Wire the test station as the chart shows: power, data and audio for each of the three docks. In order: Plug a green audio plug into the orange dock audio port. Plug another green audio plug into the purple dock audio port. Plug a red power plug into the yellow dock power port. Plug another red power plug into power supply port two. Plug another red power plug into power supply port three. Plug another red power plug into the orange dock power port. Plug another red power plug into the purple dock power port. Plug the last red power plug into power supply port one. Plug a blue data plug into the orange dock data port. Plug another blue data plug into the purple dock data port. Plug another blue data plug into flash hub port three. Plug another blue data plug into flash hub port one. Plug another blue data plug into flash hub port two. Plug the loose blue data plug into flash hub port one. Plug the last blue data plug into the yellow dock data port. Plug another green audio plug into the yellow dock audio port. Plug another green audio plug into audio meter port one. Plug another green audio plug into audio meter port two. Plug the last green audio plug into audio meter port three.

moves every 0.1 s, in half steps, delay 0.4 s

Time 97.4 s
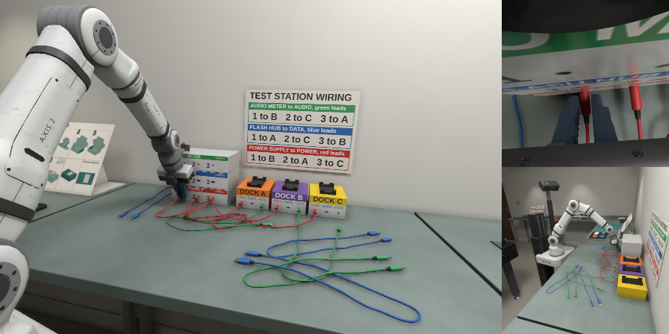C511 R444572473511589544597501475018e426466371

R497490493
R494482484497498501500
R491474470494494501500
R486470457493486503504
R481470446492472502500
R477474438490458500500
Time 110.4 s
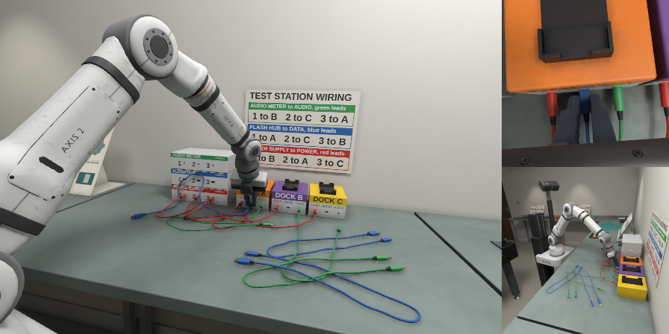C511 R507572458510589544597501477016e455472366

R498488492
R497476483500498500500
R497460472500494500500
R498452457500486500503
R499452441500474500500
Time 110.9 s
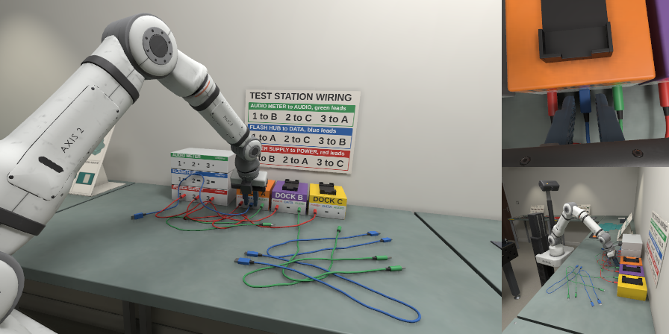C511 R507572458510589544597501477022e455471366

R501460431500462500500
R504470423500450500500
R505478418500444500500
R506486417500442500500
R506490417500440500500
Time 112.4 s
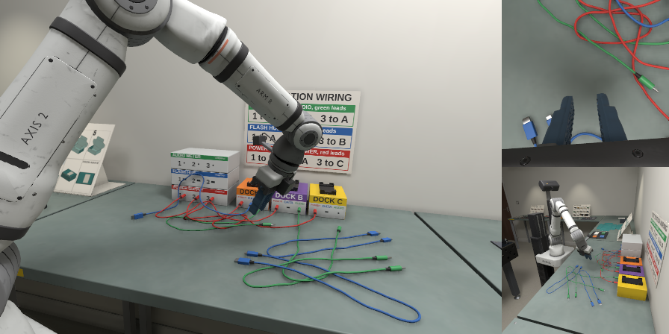C511 R510557400462589525554499584025e461462341

R502518482498484499500
R499512494498492499500
hold
hold
hold
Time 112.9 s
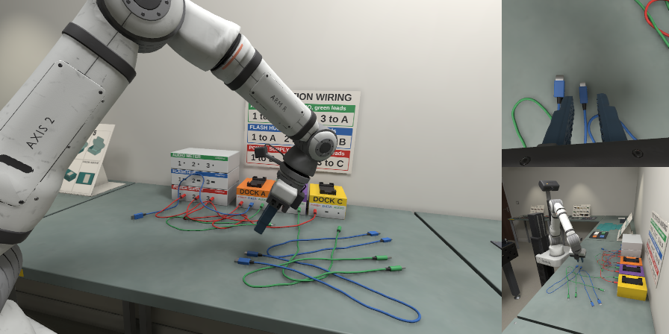C511 R511562386455589509518499598025e466464340

R501508498
R503520499498502499500
R501536498499506497500
R497548501499506497500
R492548502
R486540503500502500500
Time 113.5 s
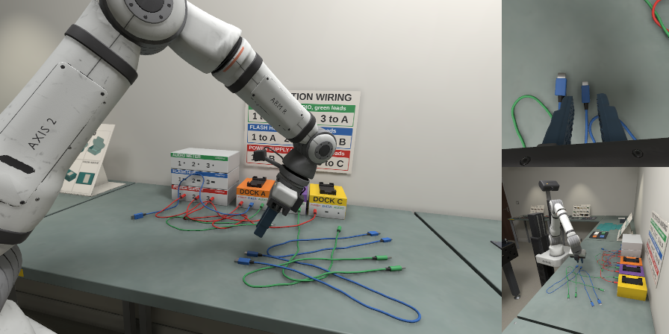C511 R511564386456589507516500599025e466465341

R486526503501502498500
R490514500
hold
hold
R500500500500500500475
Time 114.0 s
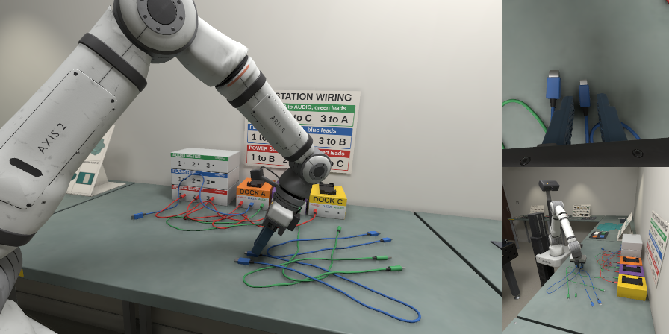C511 R510575386457590508519500598025e469467343

hold
hold
hold
hold
hold
hold
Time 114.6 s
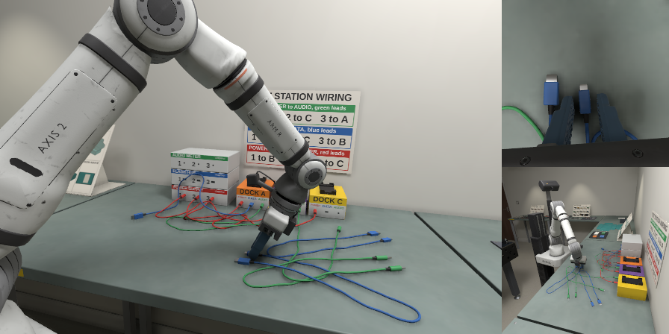C511 R508577386457590509520500598022e469467343

hold
R489496502
R475490505
R453478509500502500500
R436466512500508500500
R426448517500516500500
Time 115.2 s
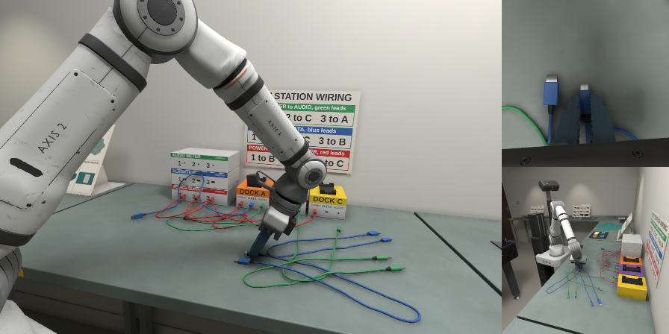C511 R508577386457590509520500598011e469467343

R424430519499524502500
R434416518499534502500
R452408521501540503500
R480406533502544501500
R511416548502544501500
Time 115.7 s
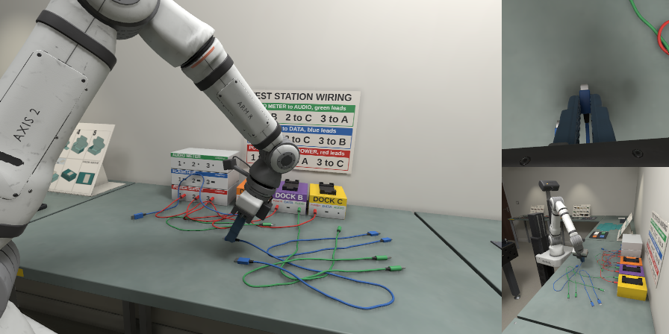C511 R493568390459590512528500596011e457460340

R545448562501544503500
R570482572501544503500
R584500576500546500500
R585504577501546498500
R584508576501546498500
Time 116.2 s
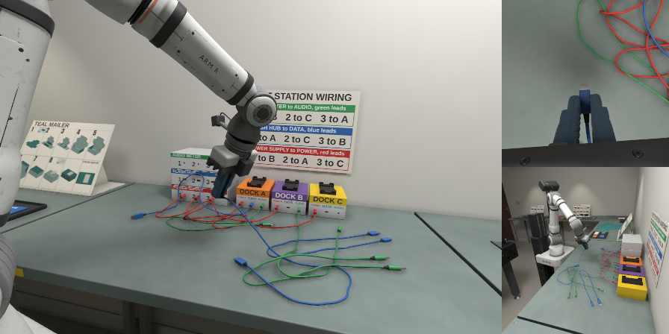C511 R487544399466590528563500578011e440452330

R585516575501544498500
R581524572501544498500
R580534571503546499500
R576548566501546498500
R571562563501546498500
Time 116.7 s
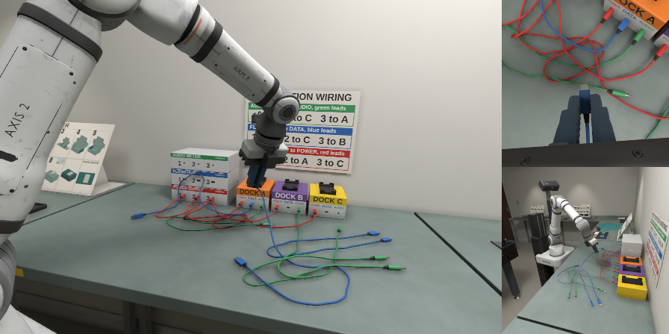C511 R509544420480590539590501544011e452457340

R559570555501544498500
R548574547501542498500
R531568536501536498500
R519558525501528498500
R510542514499516497500
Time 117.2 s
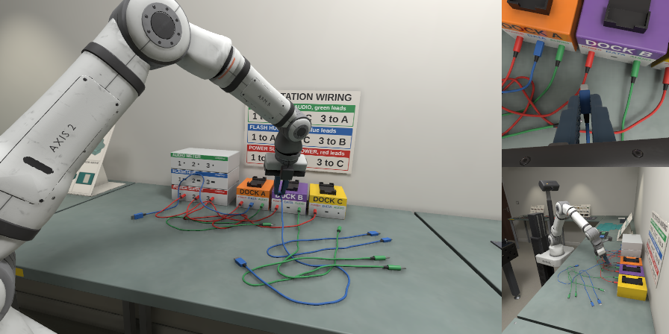C511 R529557438498589545600501503011e464468353

R504526508499508497500
hold
R500502500
hold
hold
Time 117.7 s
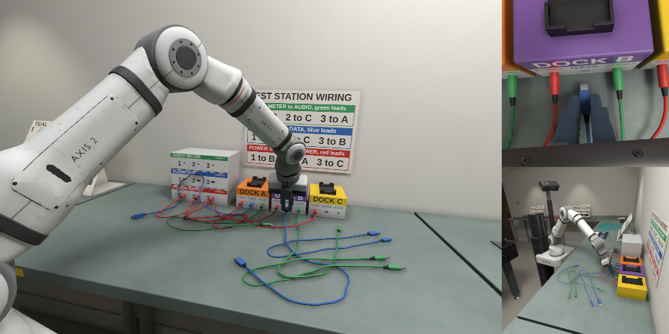C511 R536572445510589544598500478011e469477362

hold
R502498501
R504498505
R504500508
R502500508
R502498508
R503498507
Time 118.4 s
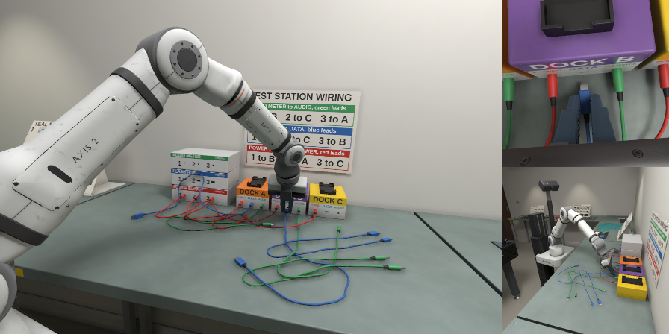C511 R536572446511589544597500477011e469477362

R504500508
R503500509
R500500510
R500498510
R501498513
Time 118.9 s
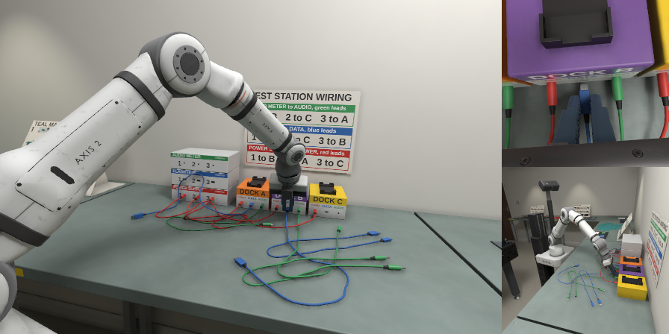C511 R537572448511589544597500477011e470479364

R503498514
R503498517
R505498521
R505498521
hold
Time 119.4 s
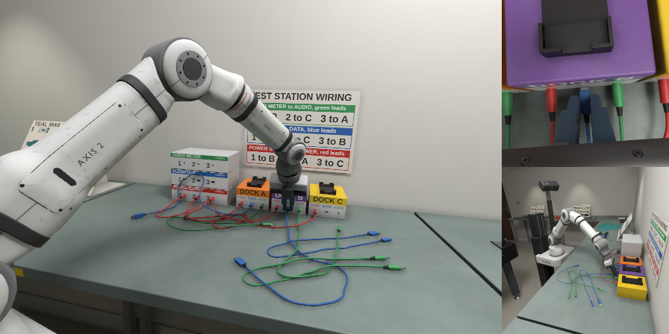C511 R537572450510589543597500477011e470480365

R504498512
R502498508
R501498503
R500498500
R499498497
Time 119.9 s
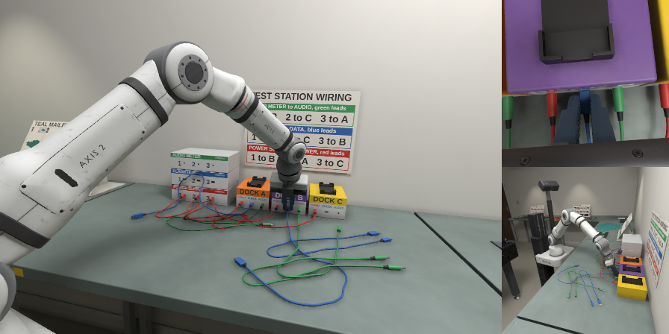C511 R537572451510590543597500477011e471481366

hold
hold
R499498497500500500511
hold
hold
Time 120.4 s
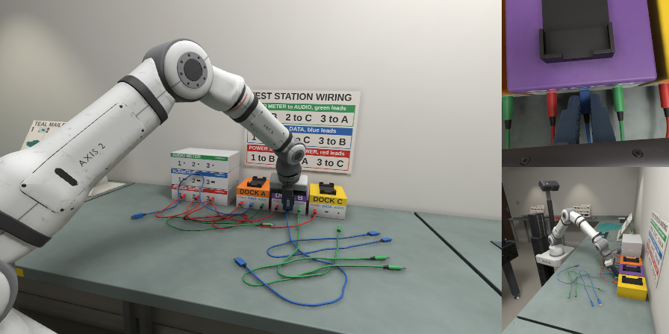C511 R537572451511589544597500477011e470480365

R500500500
R499496497
R497484491
R493468478
R485454461500498500500
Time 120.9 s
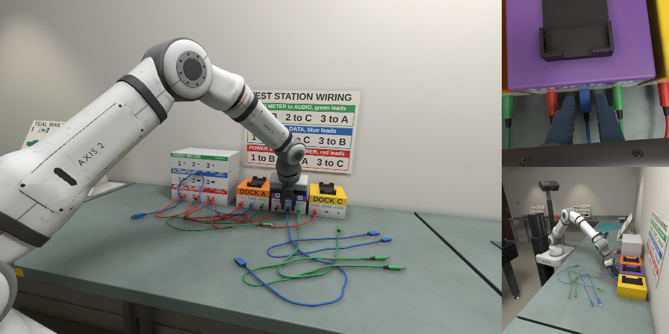C511 R537572450511589544597500477022e470480365

R477448441500492500507
R466450421500484500500
R460462410499478502500
R456474405499472502500
R454484404499468502500
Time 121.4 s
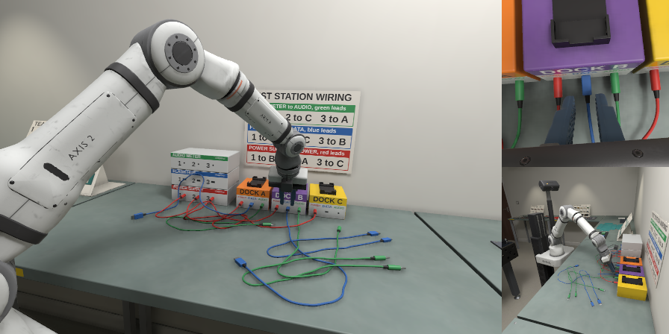C511 R535565444510589545598499479022e468475361

R453490403500468500500
R454496401500468500500
R452498400499468502500
R452502400499466502500
R454506401499466502500
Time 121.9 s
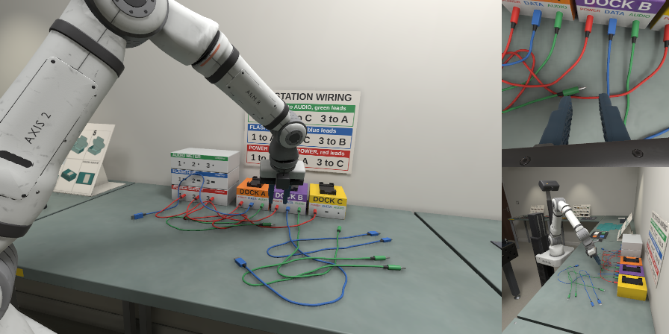C511 R524556419500589546600499502029e458462344

R454508404499468502500
R456512408499468502500
R463518419499472502500
R471522437497476501500
R480522458497482501500
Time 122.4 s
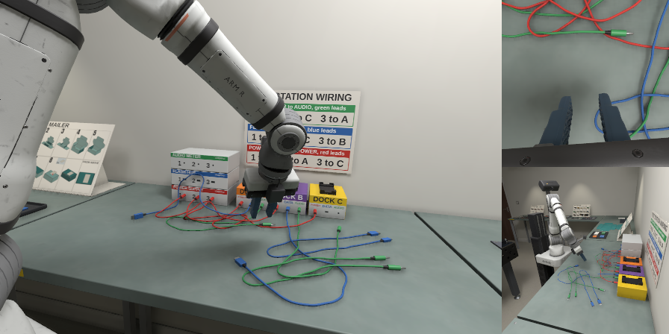C511 R511557392486589544595499532029e450455331

R489520478500490500500
R497516491500496500500
hold
hold
hold
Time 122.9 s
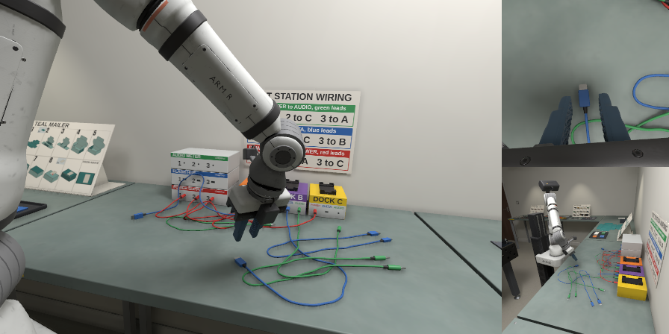C511 R503562375477589539586500552029e447453325

R501508498498500499500
R502520497497500498500
R501536498495498497500
R500548500493498496500
R496548507
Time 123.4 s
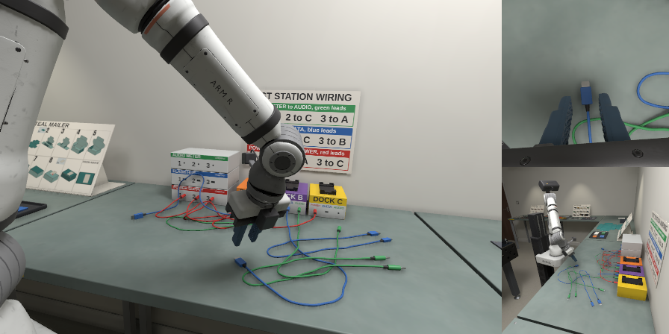C511 R503563374476589539585500552029e448453325

R493538510498500499500
R493526510498500499500
R496516507
R498506503
hold
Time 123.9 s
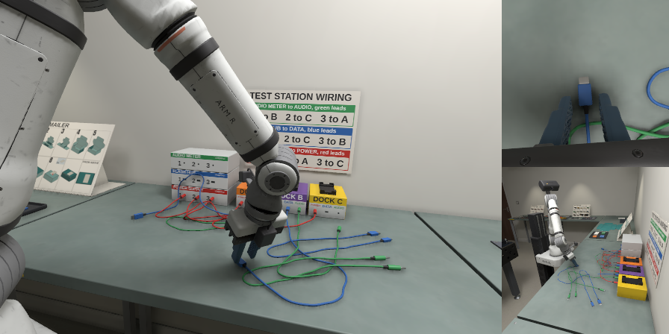C511 R502574375478591535585500553029e453455328

hold
R500500500500500500471
hold
hold
hold
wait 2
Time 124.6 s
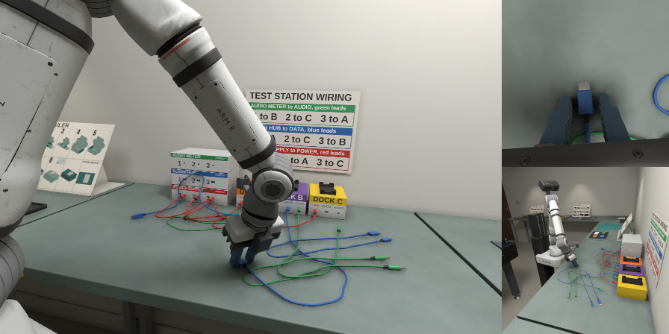C511 R502577376479592534585500553029e455456330

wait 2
R500488500
R499474502
R497452508500502500500
R492436519500504500500
R484428538500508500500
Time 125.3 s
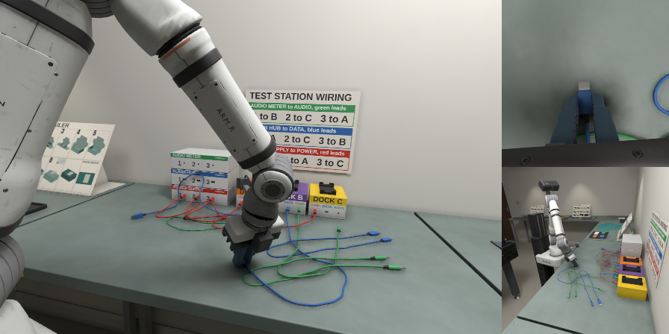C511 R502577376479592534585500553015e455456330

R476430556502514501500
R469442574502518501500
R465456583502522501500
R464470589502524501500
R463478591503526502500
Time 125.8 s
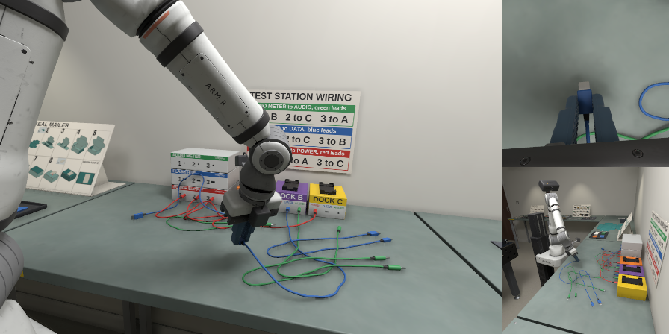C511 R500564381480592535587500550015e445453327

R461484592503526502500
R461488592502524501500
R463492593503524499500
R463494593503526499500
R461494592502526501500
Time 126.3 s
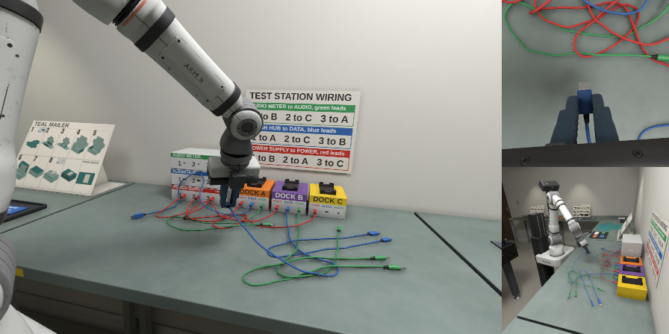C511 R490552404487591539595500531015e437451329

R462494595502524501500
R463494593503524499500
R464494592503526499500
R467502588503526499500
R471512582503524499500
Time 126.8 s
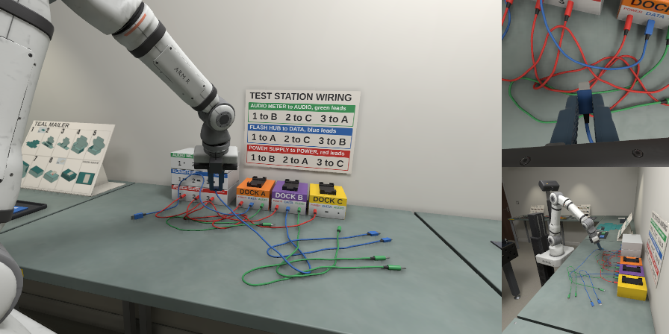C511 R480550429497590542600500507015e435452337

R482526565503520499500
R492534543502514501500
R499528523502510501500
R500518510
R501510503
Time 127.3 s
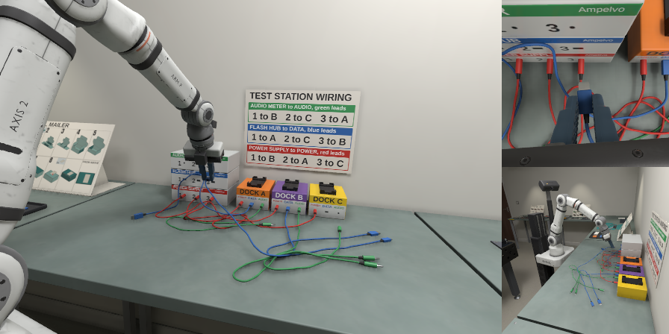C511 R470550454507590544599500484015e434456351

R500504500
R500500500
hold
hold
R502498504
